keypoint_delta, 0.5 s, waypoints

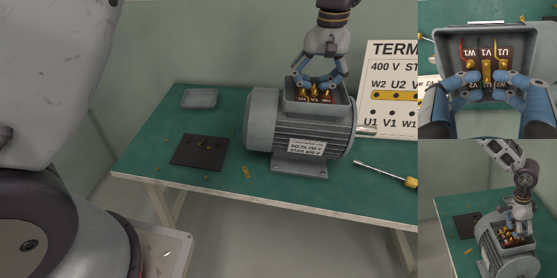R 253 309 517, 0 100 0, -97 0 25, 17, tips 18 -17 130, 18 16 130, -18 16 130, -18 -16 130. Base. Camera 535, -5 68 73, 100 7 0

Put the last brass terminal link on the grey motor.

R501469499506501498492501502t500497500i500504500m500504500r500496500 B500500500
